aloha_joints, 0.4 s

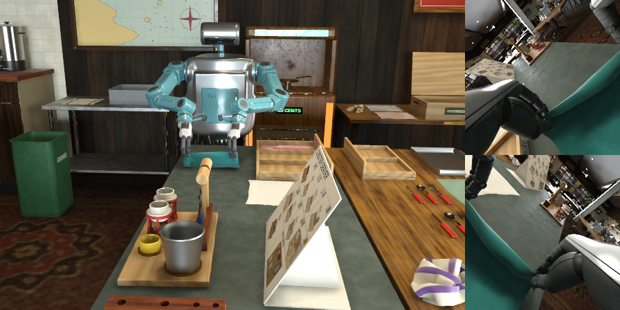R joints 75 16 -73 65 36 -62 51, 675 -99 71, 9 0 -100, 100 4 9, 0, tips 15 37 125, 20 50 125, 3 48 125. L joints 74 16 -71 66 35 -62 49, 675 98 72, 9 -1 -100, -99 5 -9, 0, tips 16 -41 123, 22 -55 125, 4 -55 125. Torso joints 323. Base. Camera 2459 190 601, -96 -5 -28, -5 100 1
[1.297, 0.286, -1.234, 1.145, 0.606, -1.078, 0.862, 0.00, 0.016, -0.041, 0.123, 0.022, -0.055, 0.125, 0.004, -0.055, 0.125, 1.317, 0.286, -1.274, 1.142, 0.621, -1.078, 0.891, 0.00, 0.015, 0.037, 0.125, 0.020, 0.050, 0.125, 0.003, 0.048, 0.125, 0.323, 0.000, 0.000, 0.000]

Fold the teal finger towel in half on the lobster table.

[1.276, 0.326, -1.238, 1.252, 0.639, -1.160, 0.890, 0.00, 0.017, -0.050, 0.120, 0.021, -0.048, 0.122, 0.004, -0.052, 0.123, 1.312, 0.332, -1.298, 1.247, 0.668, -1.149, 0.926, 0.00, 0.017, 0.058, 0.118, 0.019, 0.037, 0.121, 0.004, 0.043, 0.123, 0.322, 0.000, 0.000, 0.000]
